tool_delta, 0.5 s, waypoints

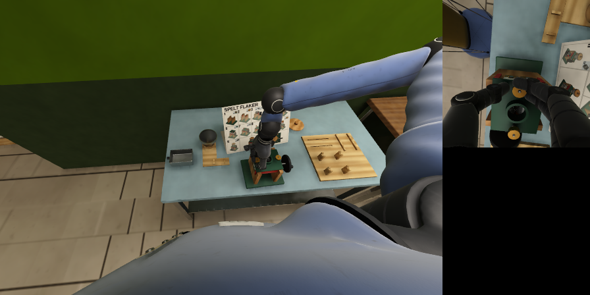R 176 726 391, 0 100 -1, -17 1 99, 17, tips 0 -24 175, 15 3 169, -15 28 178. Base. Camera 892, 0 84 54, 100 0 0

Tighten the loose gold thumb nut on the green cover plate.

R495503502500499491517t500498501i500527510m500500500 B500500500
